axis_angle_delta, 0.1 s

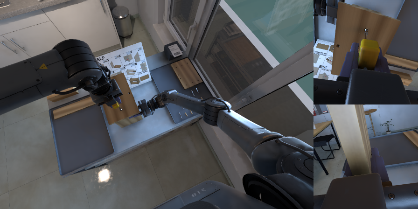R 460 43 196, 0 100 1, 100 0 -1, 20. L 459 62 433, 0 0 -100, -9 100 0, 26. Base. Camera 208 -21 964, 30 -13 -94, -40 -92 0

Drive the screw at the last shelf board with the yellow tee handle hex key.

right position: 0.1 0.0 0.0; rotation: -0.93 0.36 0.08 0.3; gripper: 0.0
left position: 0.1 0.0 0.0; rotation: 0.01 0.02 1.00 26.5; gripper: 0.0
base: 0.0 0.0 0.0
